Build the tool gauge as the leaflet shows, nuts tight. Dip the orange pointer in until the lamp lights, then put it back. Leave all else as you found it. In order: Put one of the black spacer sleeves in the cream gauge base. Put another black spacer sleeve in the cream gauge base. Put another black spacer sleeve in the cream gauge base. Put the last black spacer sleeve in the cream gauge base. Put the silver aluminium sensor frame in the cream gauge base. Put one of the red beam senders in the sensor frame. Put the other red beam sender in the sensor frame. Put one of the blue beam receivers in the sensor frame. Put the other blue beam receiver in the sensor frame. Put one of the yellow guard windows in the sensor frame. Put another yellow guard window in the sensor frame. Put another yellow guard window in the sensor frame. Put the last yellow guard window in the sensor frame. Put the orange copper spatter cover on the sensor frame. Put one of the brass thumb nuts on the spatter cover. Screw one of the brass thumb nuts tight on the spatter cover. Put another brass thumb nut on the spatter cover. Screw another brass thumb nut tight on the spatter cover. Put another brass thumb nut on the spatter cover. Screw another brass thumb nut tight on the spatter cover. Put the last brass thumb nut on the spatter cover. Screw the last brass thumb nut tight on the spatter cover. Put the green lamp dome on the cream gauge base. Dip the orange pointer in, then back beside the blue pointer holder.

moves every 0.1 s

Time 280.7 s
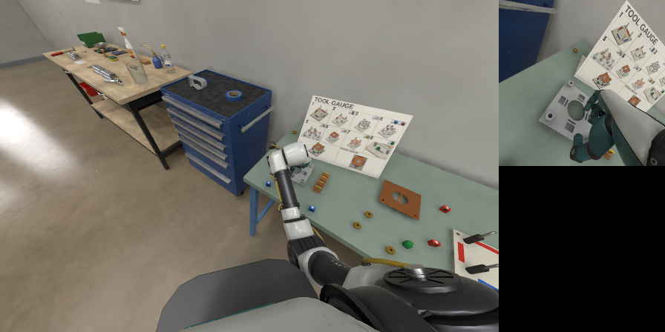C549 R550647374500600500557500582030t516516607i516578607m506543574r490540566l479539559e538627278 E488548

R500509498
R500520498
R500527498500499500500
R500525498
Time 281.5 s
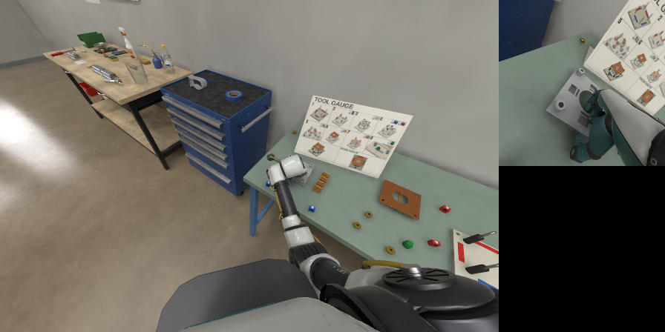C549 R550663373500600500556500583030t516516607i516578607m506543574r490540566l479539559e539629274 E488548

R499503499
hold
hold
Rt501504499i500495500
hold
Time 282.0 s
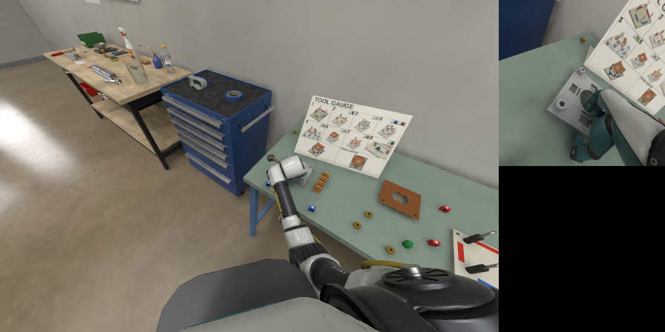C549 R550664374500600500556500583029t515517607i516577607m506543574r490540566l479539559e539629274 E488548

Rt501506499i500495500
Rt500499500i500495500
Rt500499500i500498500
Rt501506499i501494498m500500499r500500499l500500499
Rt501515496i502487495m500500497r500500497l501500498
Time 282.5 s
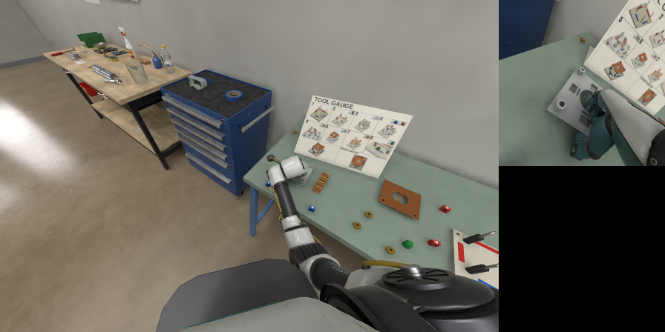C549 R550664373500600500556500583023t516520606i517572607m506543574r490540565l479539559e539629273 E488548

R499499499t502521494i503482492l501500497
Rm500500497r500500497
Rt502520493i504481492m500500497r500500497l501500497
R499497499m500500497r500500497
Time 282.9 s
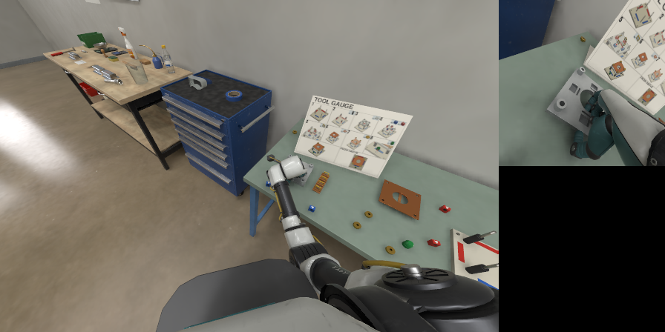C549 R550664373500600500556500583022t517521607i518573607m506544570r490540561l479539555e539629274 E488548

R499492500i503481492m500500497r500500497l500501498
R499487500m500500497r500500497l500500498
R499483500
R500481500m500500497r500501498l500501498
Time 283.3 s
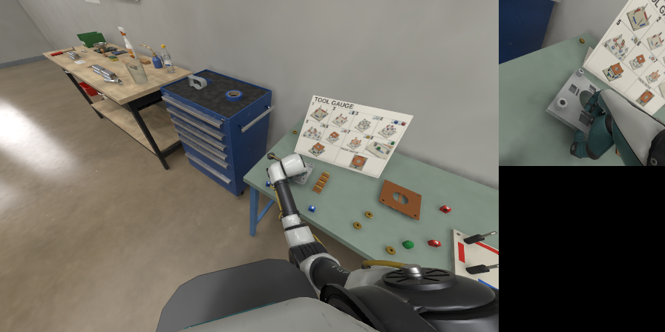C549 R550661373499600499556501583022t517521607i516573608m506544566r491540558l479539553e539628274 E488548

R500480499i504480490m500500497
R500479499
R499480499m500501498r499501499l500501499
R499481500
